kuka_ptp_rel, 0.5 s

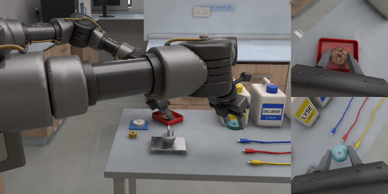R joints 91 12 -97 60 -60 -14 -56, 757 -114 127, 51 11 -86, 20 -98 0, 46. L joints 91 21 -122 71 -40 -14 -41, 735 229 22, 53 -2 -85, -4 -100 0, 47. Torso joints 753. Camera 89 -722 537, 46 81 -35, 87 -49 0

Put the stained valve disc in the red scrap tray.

R: PTP_REL {A1 0.00, A2 -0.04, A3 -0.01, A4 -0.08, A5 0.00, A6 0.03, A7 -0.03}
R: GRIP(36.6)
L: PTP_REL {A1 -0.07, A2 0.08, A3 -0.01, A4 -0.08, A5 0.07, A6 0.07, A7 -0.13}
L: GRIP(62.1)
